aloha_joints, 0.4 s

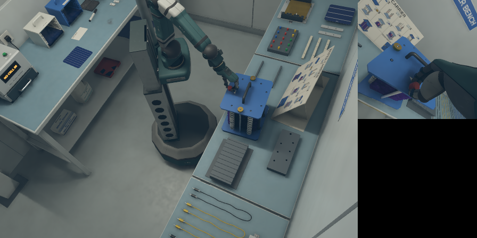R joints 47 -7 133 16 -10, 354 -299 272, -7 -9 -99, 78 -62 0, 17, tips 15 29 124, 23 61 125, 7 61 125. Torso joints 636. Base. Camera 226 -1247 1564, -10 52 -85, 99 -6 -16
[0.814, -0.117, 2.322, 0.282, -0.179, 0.17, 0.015, 0.029, 0.124, 0.023, 0.061, 0.125, 0.007, 0.061, 0.125, 0.636, 0.000, 0.000, 0.000]

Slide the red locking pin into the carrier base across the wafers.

[0.814, -0.108, 2.331, 0.265, -0.179, 0.02, 0.016, 0.040, 0.121, 0.023, 0.058, 0.124, 0.006, 0.054, 0.121, 0.636, 0.000, 0.000, 0.000]
